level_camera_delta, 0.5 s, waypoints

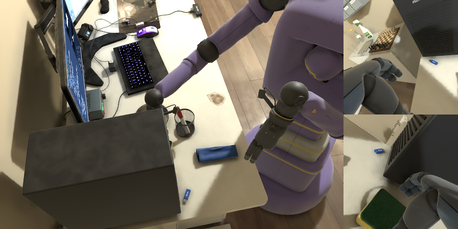R -125 1045 583, 1 100 -1, -18 0 -98, 83, tips 17 -11 104, 26 92 107, 7 92 107. L 207 828 452, -1 99 13, 57 -10 81, 83, tips 17 11 104, 26 -92 107, 7 -92 107. Camera 1095, -6 82 57, 100 7 0

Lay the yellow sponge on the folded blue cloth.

R501527499500500500499t500500500i500500500m500500500 L500500500
